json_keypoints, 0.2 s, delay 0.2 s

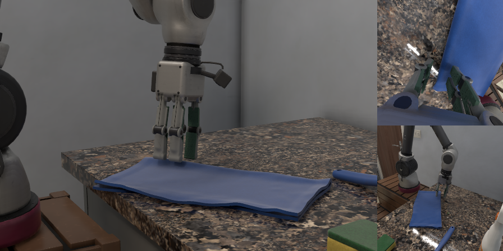R 252 -409 33, -9 14 -99, -55 82 16, 42. Camera -669 65 308, 86 -46 -22, -48 -88 -1
{"arm": {"points": [262.3, -425.8, 151.6, 268.7, -434.8, 28.2, 234.9, -383.9, 38.3]}}

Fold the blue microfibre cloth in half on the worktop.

{"arm": {"points": [259.9, -422.4, 143.8, 260.8, -423.6, 22.0, 238.3, -389.9, 28.5]}}
